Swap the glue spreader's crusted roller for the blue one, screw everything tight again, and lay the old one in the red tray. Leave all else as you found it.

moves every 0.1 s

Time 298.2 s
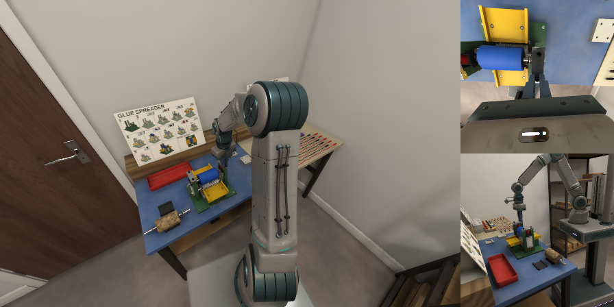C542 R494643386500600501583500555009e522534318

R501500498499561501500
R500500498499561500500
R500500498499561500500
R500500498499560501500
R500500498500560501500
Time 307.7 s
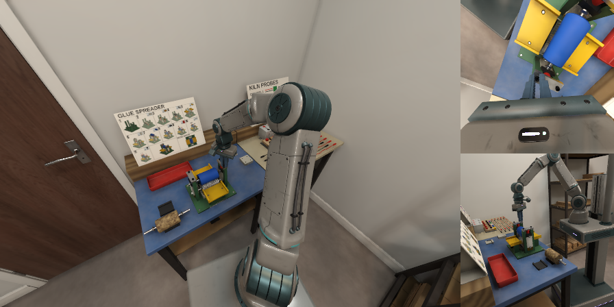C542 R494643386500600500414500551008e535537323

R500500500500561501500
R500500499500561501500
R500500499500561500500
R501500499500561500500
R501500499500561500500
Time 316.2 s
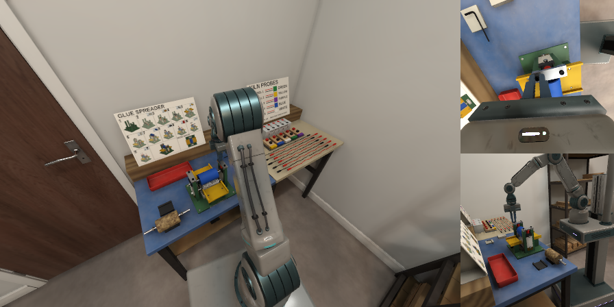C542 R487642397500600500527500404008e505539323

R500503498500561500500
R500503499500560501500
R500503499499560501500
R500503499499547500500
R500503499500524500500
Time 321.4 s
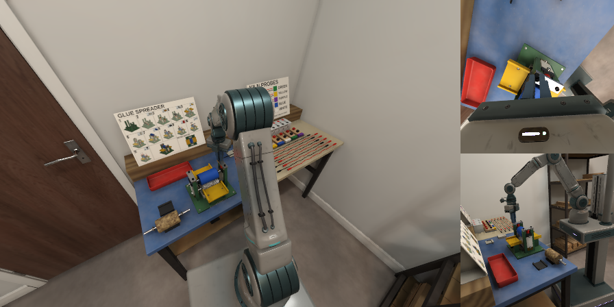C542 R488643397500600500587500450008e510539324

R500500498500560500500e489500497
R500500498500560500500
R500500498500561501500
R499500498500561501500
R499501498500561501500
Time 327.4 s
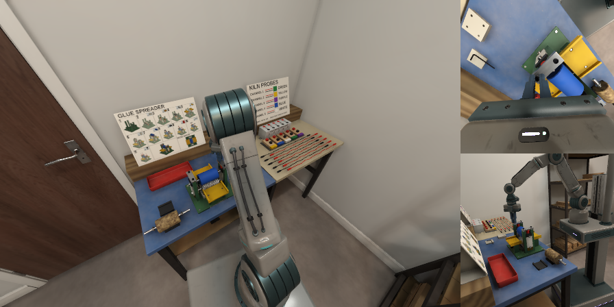C542 R487643397500600500471500404008e501540322

R500501499500557500500
R500501499500536500500
R500501499500513500500e500500500
hold
hold
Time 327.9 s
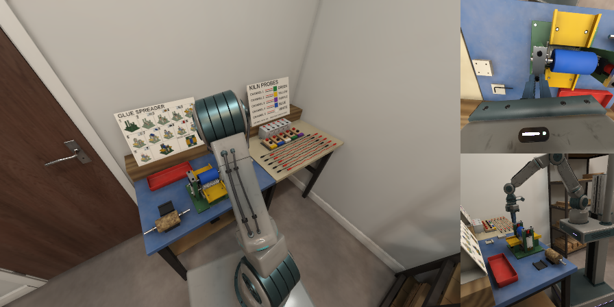C542 R487643397500600500426500433008e497541321

R500500499500475500515
R500500499500450500507
R500500500500439500500
R500500500499439499500
R500500500500439499500
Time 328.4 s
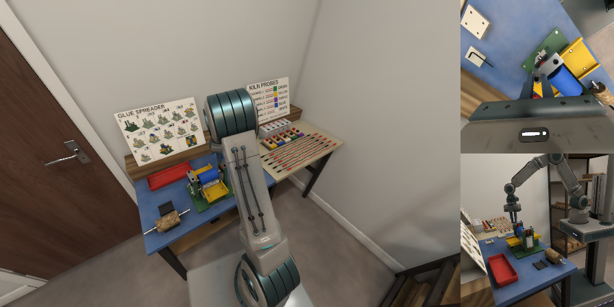C542 R487643397500600500496500400015e503540322

R500499500500439500500
R501499500500439500500
R500500501500439500500
R499500500500440499500
R500500500500440499500
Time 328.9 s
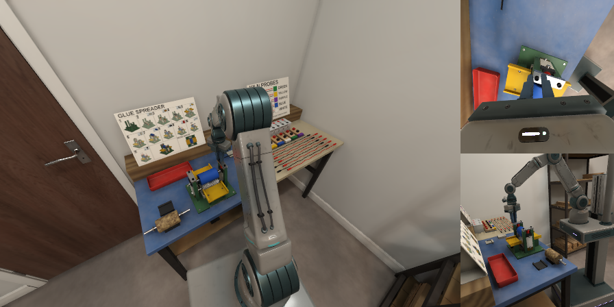C542 R487643397500600500589500454015e510539324

R500500500499439499500
R500500500499439499500
R500500500500439500500
R500500500500439500500
R501500500500440499500
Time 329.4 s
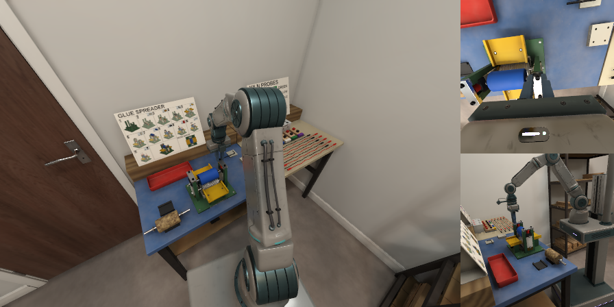C542 R487643397500600500580500560015e517539327

R500500500500440499500
R500500500500439500500e518503506
R500499500500439500500
R501500500500440499500
R500500500500440499500
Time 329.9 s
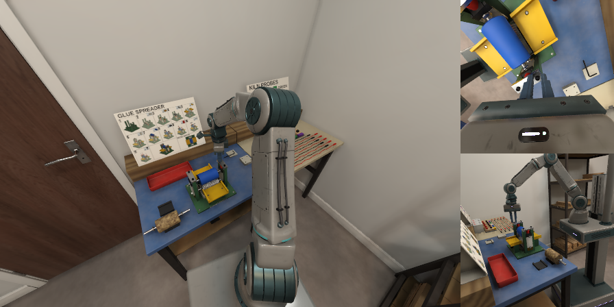C542 R487643397500600500481500598015e526541330

R500500500500439499500
R500500500500439500500
R500500500500439500500
R500500500500448499485
R500500500500489500500
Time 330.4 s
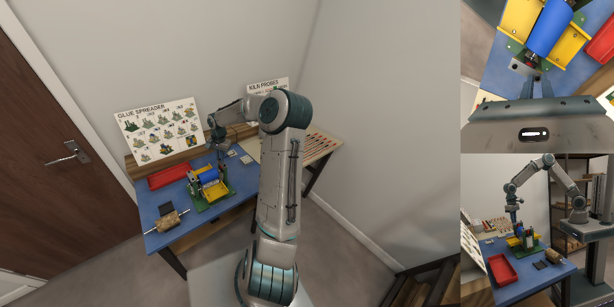C542 R487643397500600500404500529009e534544333

R500500500500534500500
R500500500500557501500
R500500499500561501500
R500500499500561500500
R501500499500561500500
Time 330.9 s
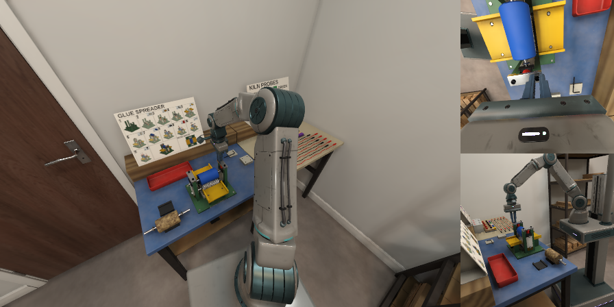C542 R487643397500600500462500593008e527541330

R501500499500561500500
R501500499499561501500
R501500499499561501500e489498497
R501500499500561500500
R501500499500561500500
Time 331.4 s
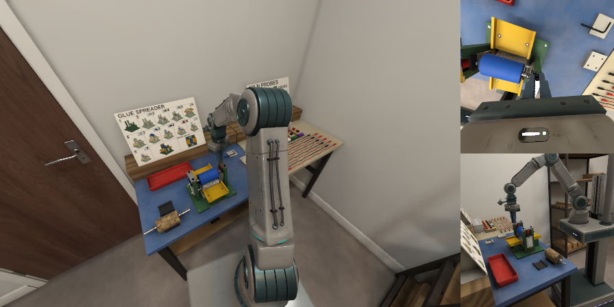C542 R487643397500600500567500574008e519540327

R500500499500560500500
R500500498499560501500
R500500498499561501500
R500500498500561501500
R500500498500561500500
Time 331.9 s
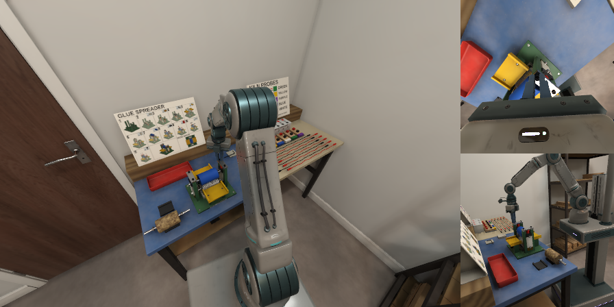C542 R487643397500600501596500471008e512539325

R500500498499561500500
R500500499499561501500
R500501499500561501500
R501501499500561500500
R501501499500561500500
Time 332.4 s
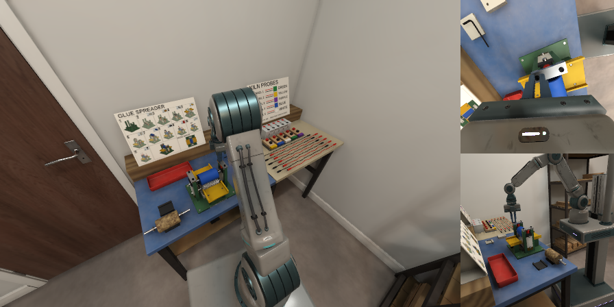C542 R487643397500600500516500401009e504540323

R501501499500561500500
R501501498500561500500
R500501498499557500500e489503497
R500501499500536500500
R500501499500513500500
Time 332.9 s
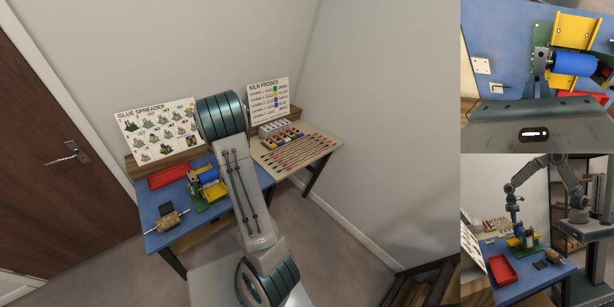C542 R488643397500600500427500432009e498540321

hold
hold
R500500500500500500514
R500500500500500500507
hold
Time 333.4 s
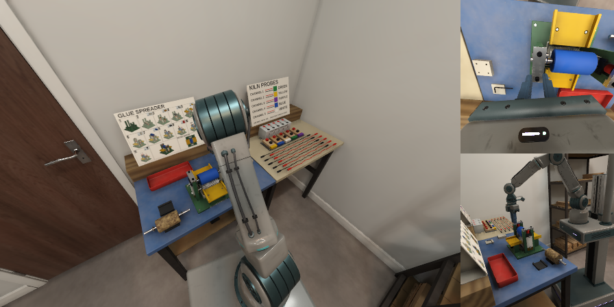C542 R488643397500600500425500433016e498540321

R500500500
R500497500500494500500
R500490500500484500500
R501487503499471501500
R503490510497457501500
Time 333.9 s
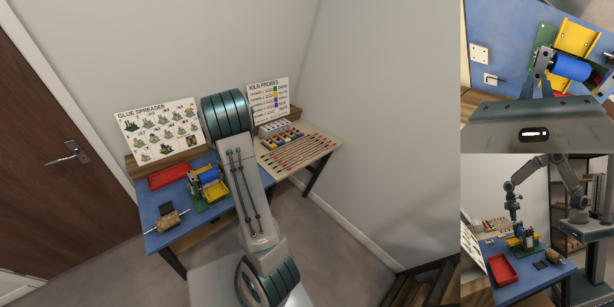C542 R488639398499600499450499414016e500539321

R505495516496448501500
R506498518495445500500
R507498518495444500497
R507499520495444499507
R508499521495444498500
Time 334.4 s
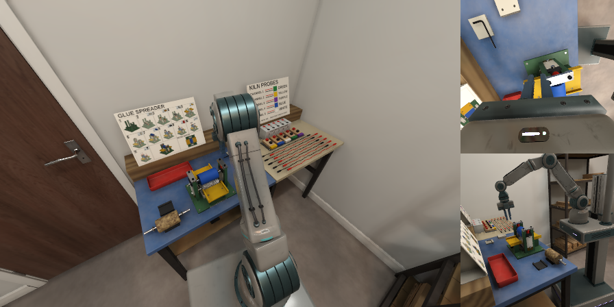C542 R491638408505600492547490412013e505545332

R508499520496444496500
R508500520497443496500
R507503521497443495500
R508509523498444494500
R507516523500444494500
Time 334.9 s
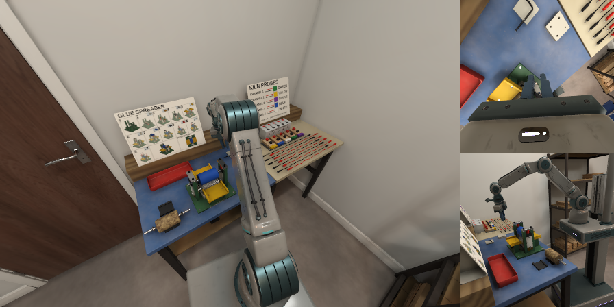C542 R495640419519598499598481497013e507552340

R507523523501444495500
R506527524501444495500
R505529525502443495500
R504530524504443496500
R503530523505444497500
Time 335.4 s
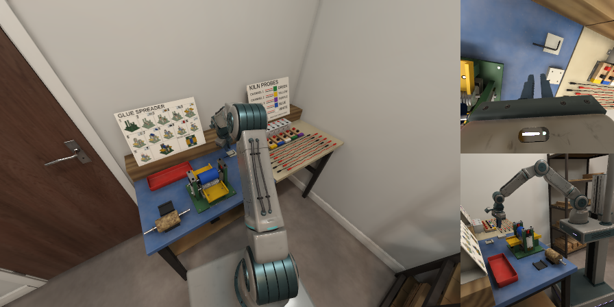C542 R498655432515596523550472582013e514556345

R503530523505444498500e536512514
R502530522505444499500e546518518
R502530521505444500500
R500529520505451501500
R499530518504463502500
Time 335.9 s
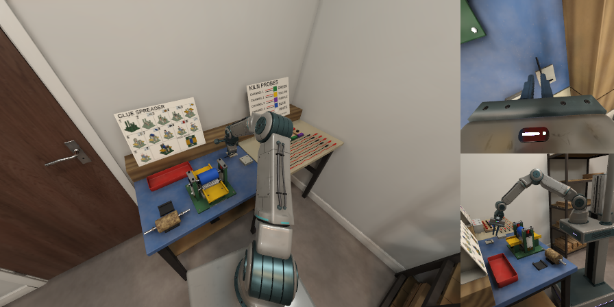C542 R498672443486594533463465586013e536568355

R497529514503477502500
R496526510502489501500
R496517506
R498508502
R500501501500500500500
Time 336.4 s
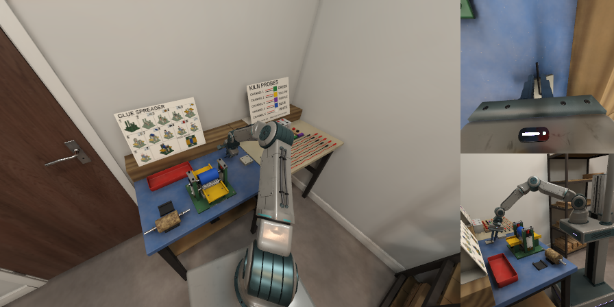C542 R496681447480593532451462578013e542581361

hold
hold
hold
R499505501
R498510503
R497511504
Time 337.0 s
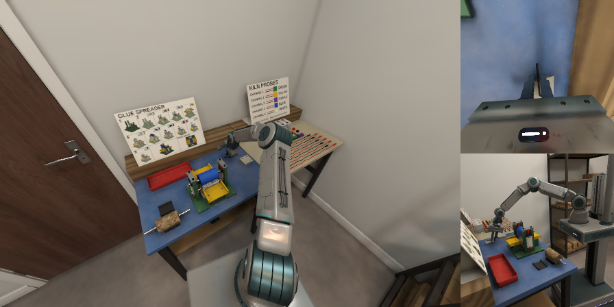C542 R496683448480593532450463578013e541582362

R497508504
R498507503
R498507502
R499504501
hold
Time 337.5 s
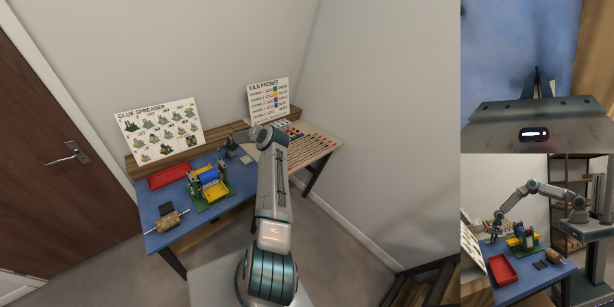C542 R495687449480593532450463578013e540586363

hold
R500501501500500500487
hold
hold
hold
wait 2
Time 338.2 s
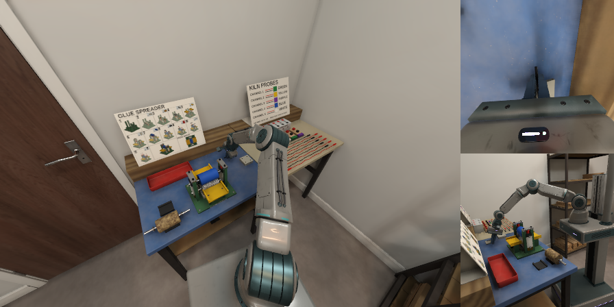C542 R495687449480593532450462578004e540586363

R502492496
R504481492499502500500
R503469488495509498500
R500463484490517496500
R497456479483527494500
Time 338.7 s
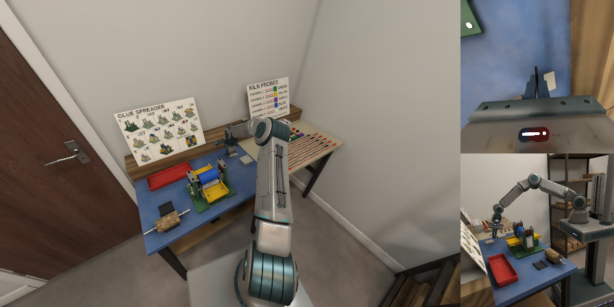C542 R496673443489596525464472589004e537576359

R495449474477535494500
R492445471474539497500
R490445470472539501500
R487447467469536505500
R482451463466532509500
